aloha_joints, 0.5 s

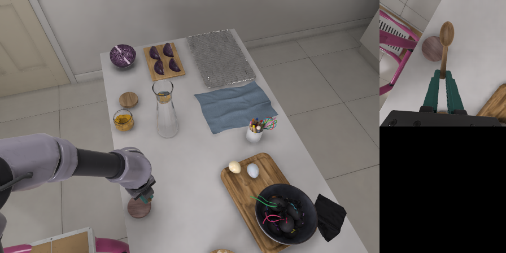R joints -71 24 -28 129 12 33 80, 521 223 120, 5 2 -100, 88 48 6, 12. Camera 568 -131 1013, 15 54 -82, 96 -27 0
[-1.247, 0.421, -0.490, 2.245, 0.217, 0.574, 1.404, 0.15]

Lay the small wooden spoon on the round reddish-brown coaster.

[-1.120, 0.532, -0.375, 2.271, 0.341, 0.519, 1.307, 0.08]
